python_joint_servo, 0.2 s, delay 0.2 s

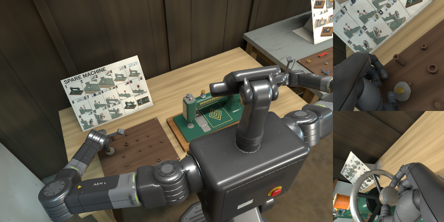R joints 66 80 -92 81 7 55 167, 452 -356 190, -5 100 0, 95 5 -31, 22, tips 16 22 106, 17 72 107, 7 45 64, -10 42 58, -22 41 52. L joints 75 76 -95 104 53 -40 46, 478 400 57, 0 0 -100, -100 0 0, 15, tips 17 -26 106, 17 -69 107, 6 -43 74, -10 -40 66, -21 -39 60. Torso joints 281. Base. Camera -276 295 1036, 64 -18 -75, -36 -93 -8
right.servo_j([1.149, 1.394, -1.601, 1.415, 0.116, 0.963, 2.918])
right.gripper.move(0.022)
right.move_thumb(0.016, 0.022, 0.106)
right.move_index(0.017, 0.072, 0.107)
right.move_middle(0.007, 0.045, 0.064)
right.move_ring(-0.010, 0.042, 0.058)
right.move_little(-0.022, 0.041, 0.052)
left.servo_j([1.313, 1.331, -1.651, 1.808, 0.929, -0.697, 0.798])
left.gripper.move(0.015)
left.move_thumb(0.017, -0.026, 0.106)
left.move_index(0.017, -0.069, 0.107)
left.move_middle(0.006, -0.043, 0.074)
left.move_ring(-0.010, -0.040, 0.066)
left.move_little(-0.021, -0.039, 0.060)
torso.move(0.281)
base.move(0.000, 0.000, 0.000)

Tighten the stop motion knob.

right.servo_j([1.149, 1.395, -1.602, 1.418, 0.116, 0.960, 2.918])
right.gripper.move(0.019)
right.move_thumb(0.000, 0.024, 0.107)
right.move_index(0.033, 0.068, 0.108)
right.move_middle(0.007, 0.045, 0.068)
right.move_ring(-0.010, 0.041, 0.061)
right.move_little(-0.021, 0.040, 0.055)
left.move_ring(-0.010, -0.040, 0.065)
left.move_little(-0.021, -0.039, 0.059)
